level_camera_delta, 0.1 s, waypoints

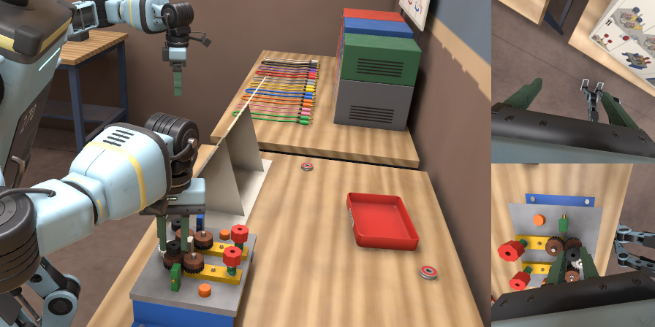R -101 522 712, 1 100 0, -99 1 -10, 26. L -179 446 1393, 0 100 0, 12 0 -99, 110. Base. Camera 654, 2 45 89, 100 -6 0

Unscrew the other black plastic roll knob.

R500499500500496500474 L500500501500500500500 B500501500
